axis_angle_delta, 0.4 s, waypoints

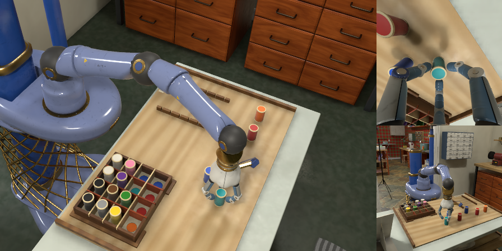R 687 -97 64, 0 0 -100, 29 -96 0, 37, tips 0 -26 146, 23 13 146, -24 14 146. Base. Camera 849 -806 1172, -25 61 -75, 90 43 6

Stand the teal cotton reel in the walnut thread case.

position: 0.0 0.0 -0.2; gripper: 2.7; thumb: 0.0 0.4 0.0; index: -0.4 -0.2 0.0; middle: 0.4 -0.3 0.0
base: 0.0 0.0 0.0
